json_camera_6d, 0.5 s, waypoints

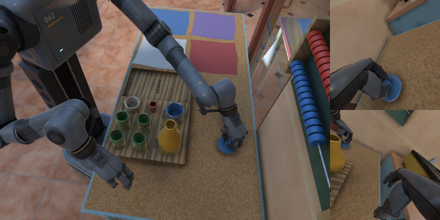R -144 190 687, 0 58 81, 84 44 -32, 71, tips 17 3 124, 27 90 124, 6 91 125, -13 40 67. L 247 124 903, -1 58 81, -60 -65 46, 11, tips 17 -32 124, 25 -62 125, 6 -57 124, -13 -42 57. Base. Camera 836, 0 -59 -81
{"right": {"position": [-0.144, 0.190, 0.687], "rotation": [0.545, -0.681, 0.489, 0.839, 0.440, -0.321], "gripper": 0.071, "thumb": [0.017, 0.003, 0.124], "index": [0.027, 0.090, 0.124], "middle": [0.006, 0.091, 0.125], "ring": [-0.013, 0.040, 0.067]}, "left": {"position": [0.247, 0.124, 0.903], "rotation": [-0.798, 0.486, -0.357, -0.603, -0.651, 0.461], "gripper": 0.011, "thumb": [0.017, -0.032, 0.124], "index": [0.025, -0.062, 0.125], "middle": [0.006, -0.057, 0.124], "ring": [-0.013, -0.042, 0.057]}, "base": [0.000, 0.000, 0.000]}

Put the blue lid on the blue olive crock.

{"right": {"position": [-0.144, 0.190, 0.687], "rotation": [0.545, -0.681, 0.488, 0.838, 0.441, -0.321], "gripper": 0.071, "thumb": [0.017, 0.003, 0.124], "index": [0.027, 0.090, 0.124], "middle": [0.006, 0.091, 0.125], "ring": [-0.013, 0.040, 0.067]}, "left": {"position": [0.247, 0.099, 0.869], "rotation": [-0.798, 0.486, -0.357, -0.603, -0.651, 0.461], "gripper": 0.000, "thumb": [0.019, -0.046, 0.119], "index": [0.024, -0.054, 0.122], "middle": [0.006, -0.052, 0.122], "ring": [-0.013, -0.043, 0.056]}, "base": [0.000, 0.000, 0.000]}
